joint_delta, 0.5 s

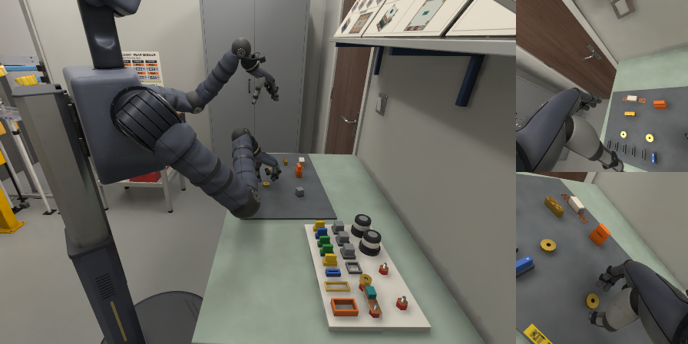R joints 36 12 -54 101 0 -102 71, 530 -54 49, 0 -1 -100, 93 -37 0, 40, tips 15 19 125, 24 74 126, 6 74 125, -10 40 66, -21 39 60. L joints 72 10 -39 91 30 -111 41, 615 70 340, 0 0 -100, -100 0 0, 96, tips 15 12 123, 21 -106 124, 4 -106 125, -13 -107 122, -28 -104 102. Torso joints 789. Base. Camera -74 -816 572, 53 72 -45, 81 -59 0

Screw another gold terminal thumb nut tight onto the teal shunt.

R487454510442443455588501t500500500i500500500m500500500l500500500 L500500500500500500500500 B500500500
